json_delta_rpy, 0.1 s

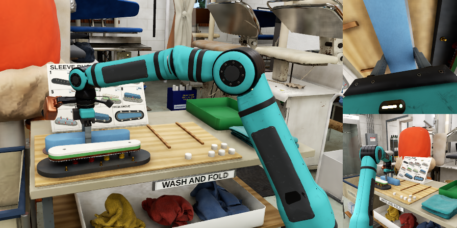R 889 145 44, 0 0 -100, -86 50 0, 67. Base. Camera -37 863 490, 58 -76 -29, -79 -61 4

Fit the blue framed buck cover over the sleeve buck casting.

{"arm": {"position": {"x": -1.5, "y": 1.1, "z": 11.3}, "grip": 0.52}}
